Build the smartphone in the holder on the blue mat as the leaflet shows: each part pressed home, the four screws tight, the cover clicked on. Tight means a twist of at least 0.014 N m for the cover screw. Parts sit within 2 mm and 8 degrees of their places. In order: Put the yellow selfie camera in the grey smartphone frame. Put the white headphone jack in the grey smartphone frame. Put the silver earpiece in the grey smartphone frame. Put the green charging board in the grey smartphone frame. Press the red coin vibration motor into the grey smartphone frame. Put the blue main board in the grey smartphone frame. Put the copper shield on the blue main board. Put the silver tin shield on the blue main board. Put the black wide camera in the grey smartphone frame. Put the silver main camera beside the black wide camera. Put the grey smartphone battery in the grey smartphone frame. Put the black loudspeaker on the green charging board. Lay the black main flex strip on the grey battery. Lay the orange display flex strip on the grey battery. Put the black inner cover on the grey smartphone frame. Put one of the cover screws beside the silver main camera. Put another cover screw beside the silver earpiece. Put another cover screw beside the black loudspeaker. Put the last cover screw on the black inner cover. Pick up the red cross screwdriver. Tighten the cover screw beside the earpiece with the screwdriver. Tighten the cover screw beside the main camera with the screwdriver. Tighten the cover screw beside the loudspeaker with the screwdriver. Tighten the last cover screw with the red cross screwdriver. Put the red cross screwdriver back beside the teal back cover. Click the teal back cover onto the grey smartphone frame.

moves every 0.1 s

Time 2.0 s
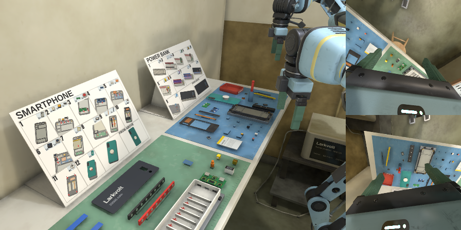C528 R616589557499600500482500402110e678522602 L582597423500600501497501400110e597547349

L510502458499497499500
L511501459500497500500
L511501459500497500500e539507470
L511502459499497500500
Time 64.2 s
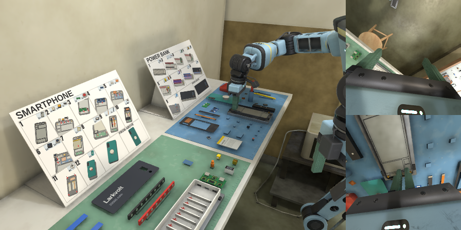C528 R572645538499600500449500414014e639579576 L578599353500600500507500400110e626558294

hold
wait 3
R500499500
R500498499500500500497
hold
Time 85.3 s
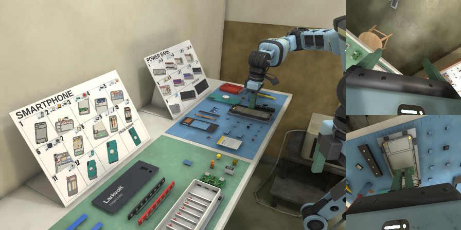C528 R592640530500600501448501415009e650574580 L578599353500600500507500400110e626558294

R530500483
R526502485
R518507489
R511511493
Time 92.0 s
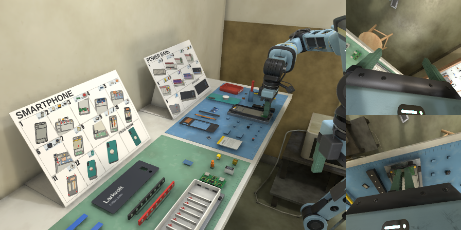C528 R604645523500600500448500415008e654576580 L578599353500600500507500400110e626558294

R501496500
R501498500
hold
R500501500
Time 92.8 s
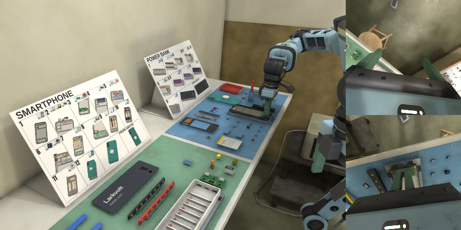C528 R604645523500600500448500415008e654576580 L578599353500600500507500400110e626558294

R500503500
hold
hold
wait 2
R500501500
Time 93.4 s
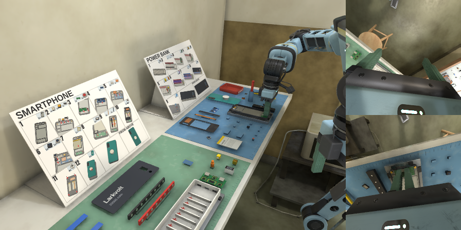C528 R604646523500600500448500415008e654577580 L578599353500600500507500400110e626558294

hold
R500501500
R500502500
hold
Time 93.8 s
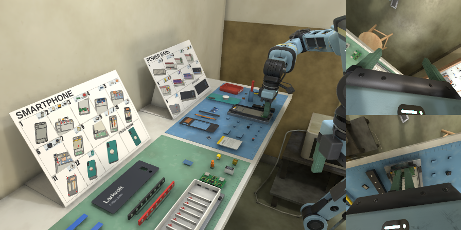C528 R604646523500600500448500415008e654577580 L578599353500600500507500400110e626558294

hold
hold
R499502500
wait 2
R499502501
hold
R499502501500500501500
hold
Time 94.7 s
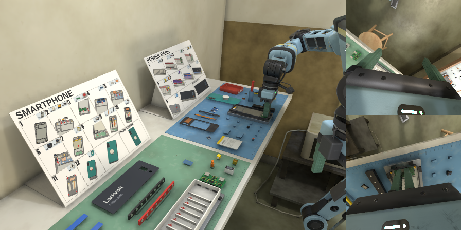C528 R604646523500600500448500415008e654577580 L578599353500600500507500400110e626558294

R500501500
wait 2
R501502500
R500503500
hold
R500505500
R500506501
R500507501
R500508501
R500510501
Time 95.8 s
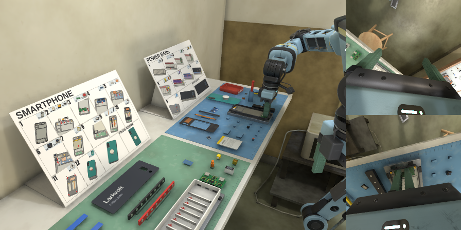C528 R604647523500600500448500415008e654577580 L578599352500600500507500400110e626558294

hold
R500511501
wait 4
R500509500
R500508500
R500506500
R500505501
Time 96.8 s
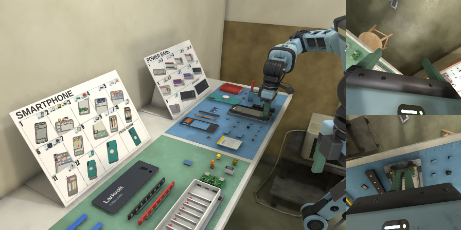C528 R604646523500600500448500415008e654577580 L578599353500600500507500400110e626558294

R501503501
R501502501
hold
R501501500
hold
hold
hold
hold
R500500500
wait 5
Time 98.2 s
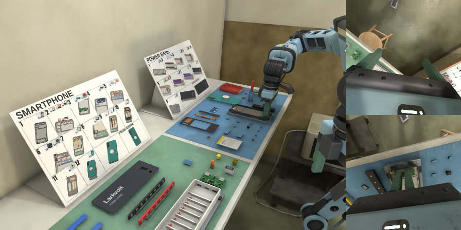C528 R604646523499600500448500415008e654577580 L578599353500600500507500400110e626558294

hold
R501499500
hold
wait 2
R499501501
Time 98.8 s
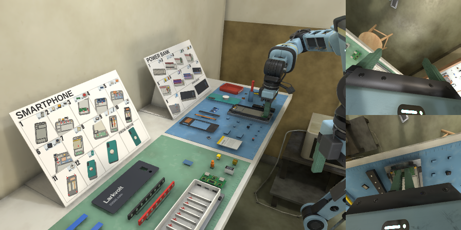C528 R604646523499600500448500415008e654577580 L578599353500600500507500400110e626558294

hold
hold
R500502500
hold
hold
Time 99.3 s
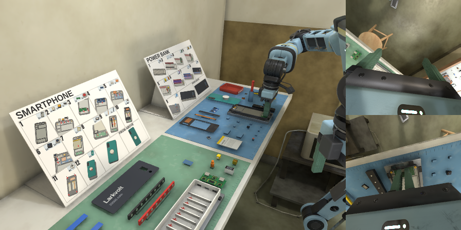C528 R604646523499600500448500415008e654577580 L578599353500600500507500400110e626558294

hold
R500502500
hold
R500503499
hold
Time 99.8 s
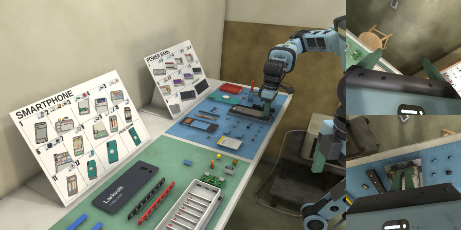C528 R604646523500600500448500415008e654577580 L578599353500600500507500400110e626558294

hold
R500502499
hold
hold
R500501499
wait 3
R500501499
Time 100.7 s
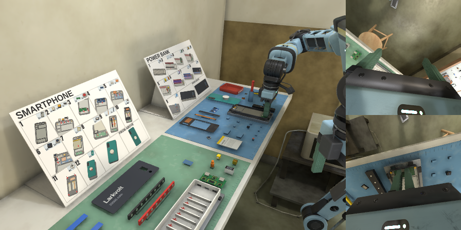C528 R604646523499600500448500415008e654577580 L578599353500600500507500400110e626558294

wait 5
R500502500
hold
R500503500
R500504500
hold
R500505500
hold
hold
R500504500500500500507
R500503500
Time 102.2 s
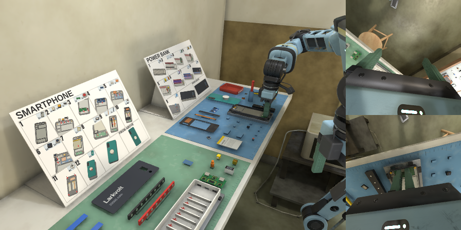C528 R604646522499600499448499415014e654577580 L578599353500600500507500400110e626558294

R501502501
R501501501
hold
hold
hold
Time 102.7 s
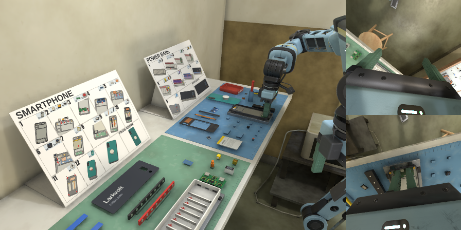C528 R604646522499600500448499415015e654577580 L578599353500600500507500400110e626558294

R501498501
R501494500
R498489498
R496486494500500500504
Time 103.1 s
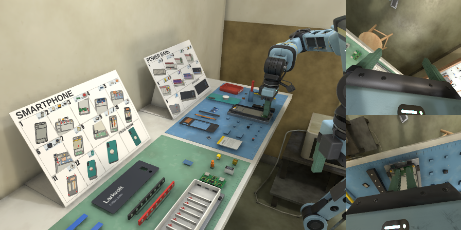C528 R604643522499600500448499415015e654576580 L578599353500600500507500400110e626558294

R491489485e481502496
R486494477
R482498471
R481500467
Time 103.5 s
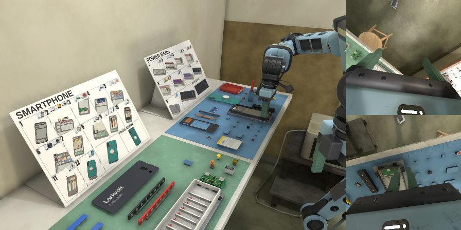C528 R597641511500600500448500415019e642580577 L578599353500600500507500400110e626558294

R480500464
R480500464
R479500464
R479500465
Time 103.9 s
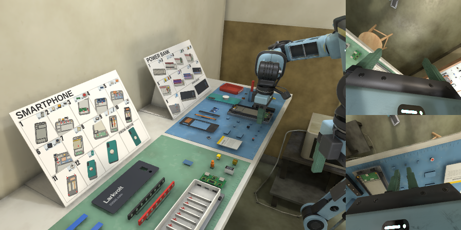C528 R588641496500600500448500415019e625587566 L578599353500600500507500400110e626558294

R480500465
R481501465501500500500
R482503468
R485506474
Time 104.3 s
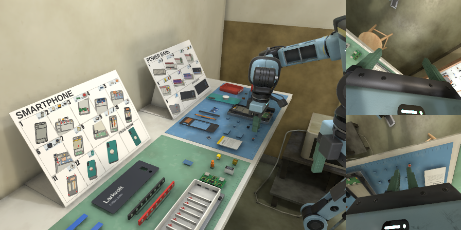C528 R580642481500600501448501415019e611591553 L578599353500600500507500400110e626558294

R491511484
R497515493
R500513499
R500508500
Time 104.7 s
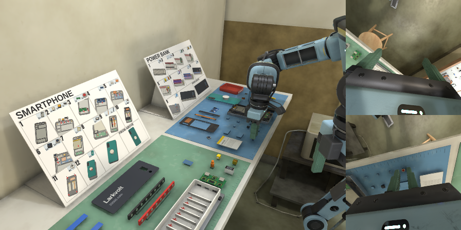C528 R578647479500600501448501415019e609594549 L578599353500600500507500400110e626558294

R500504500
hold
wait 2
R500500501
R500501501
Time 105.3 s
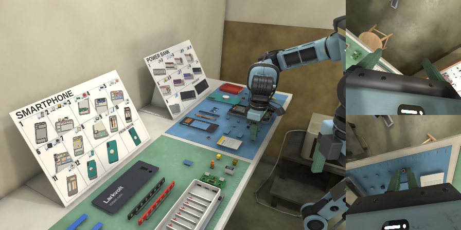C528 R578648479500600501448501415019e609594549 L578599353500600500507500400110e626558294

R500503500499499500500
R500504500
R500503501
hold
